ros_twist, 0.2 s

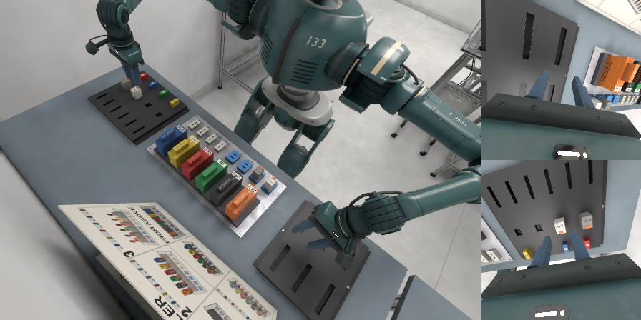R 379 -402 80, 0 1 -100, 1 -100 -1, 37. L 408 330 63, 26 -33 -91, 0 -94 34, 46. Base. Camera 689 271 668, -46 -29 -84, -66 74 11

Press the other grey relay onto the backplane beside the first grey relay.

right_twist: {linear: {x: 0.020, y: -0.184, z: -0.041}, angular: {x: 0.00, y: 0.00, z: 0.00}}
right_gripper: {position: 0.037}
left_twist: {linear: {x: 0.000, y: 0.000, z: 0.000}, angular: {x: 0.00, y: 0.00, z: 0.00}}
left_gripper: {position: 0.046}
cmd_vel: {linear: {x: 0.000, y: 0.000}, angular: {z: 0.00}}
